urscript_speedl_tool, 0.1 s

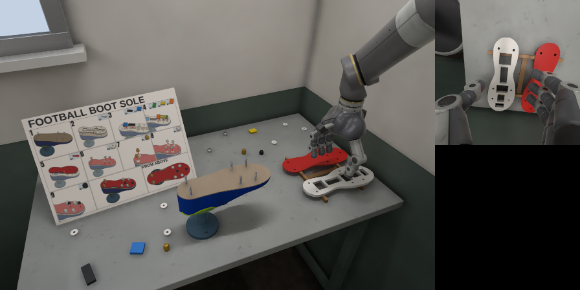R 339 556 679, 0 100 -1, -42 1 91, 89, tips 0 -57 176, 30 55 178, 0 55 178, -30 55 178. Base. Camera 656, -1 59 81, 100 2 0

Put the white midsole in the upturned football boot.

speedl(in_tool([-0.038, 0.026, 0.032, -0.03, -0.03, 0.16]), a=5)
rq_move(104)
set_thumb([0.000, 0.000, 0.000])
set_index([0.000, 0.000, 0.000])
set_middle([0.000, 0.000, 0.000])
set_ring([0.000, 0.000, 0.000])
set_base([0.000, 0.000, 0.00])
